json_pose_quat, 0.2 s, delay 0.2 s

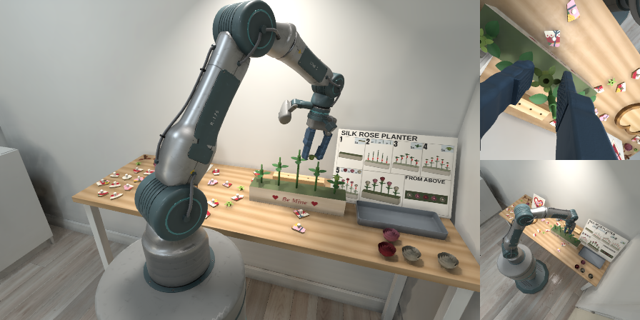R 482 -280 235, -7 17 -98, -35 92 18, 33. Base. Camera -380 -281 600, 87 25 -41, 27 -96 -2
{"arm": {"position": [0.482, -0.280, 0.235], "rotation": [0.017, 0.182, -0.979, -0.090], "gripper": 0.033}, "base": [0.000, 0.000, 0.000]}

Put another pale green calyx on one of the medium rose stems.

{"arm": {"position": [0.532, -0.301, 0.222], "rotation": [0.026, 0.271, -0.958, -0.085], "gripper": 0.000}}
